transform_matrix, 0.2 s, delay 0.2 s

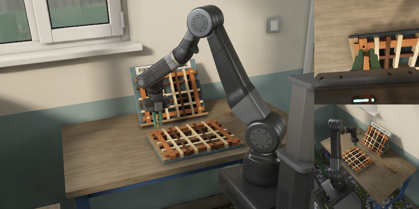R 483 269 874, 0 -1 -100, 0 -100 1, 13. Base. Camera -788 621 1481, 90 -25 -36, -29 -95 -6
matrix: 1.000 0.000 0.000 0.483 0.000 -1.000 -0.014 0.269 0.000 0.014 -1.000 0.874; gripper: 0.013
base: 0.000 0.000 0.000

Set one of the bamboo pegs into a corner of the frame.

matrix: 1.000 0.000 -0.002 0.482 0.000 -1.000 -0.002 0.278 -0.002 0.002 -1.000 0.862; gripper: 0.000
